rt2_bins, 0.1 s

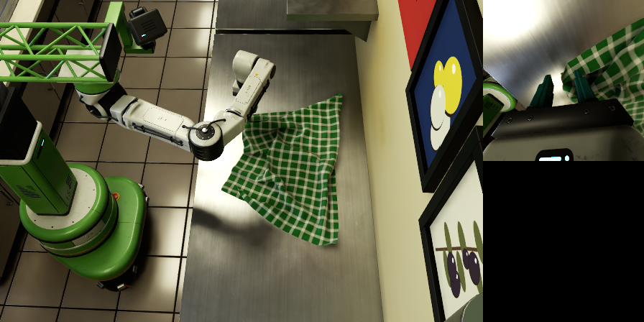R 770 159 959, 0 0 -100, 96 -27 0, 42. Camera 871 -966 2339, -7 54 -84, 100 6 -5

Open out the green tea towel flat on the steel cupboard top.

0 128 128 128 128 128 114 149
